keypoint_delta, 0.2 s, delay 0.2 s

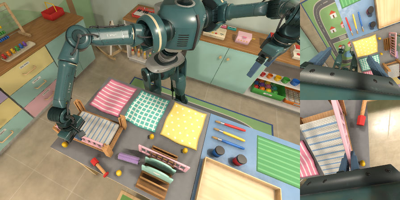R -318 731 297, 6 100 -2, -35 0 -94, 7. L 466 416 475, 0 100 0, -84 0 -55, 110. Base. Camera 846, 3 81 59, 100 -4 0

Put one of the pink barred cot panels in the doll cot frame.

R499519501499500492505499505 L500500500 B500500500
